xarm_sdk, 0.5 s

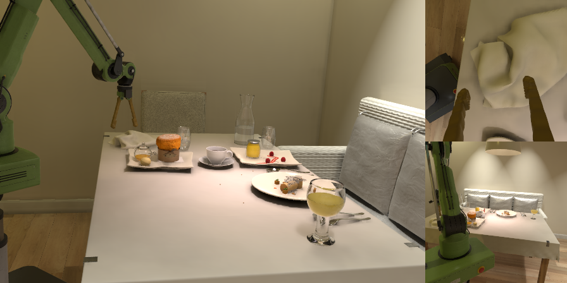R 683 -36 96, 0 0 -100, 94 -34 0, 96. Camera -790 -1472 499, 82 53 -22, 55 -83 6
arm.set_servo_cartesian([682.8, -36.4, 95.7, 179.9, 0.1, 70.3])
arm.set_gripper_position(850)

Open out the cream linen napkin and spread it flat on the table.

arm.set_servo_cartesian([681.2, -35.7, 60.3, 180.0, 0.1, 70.3])
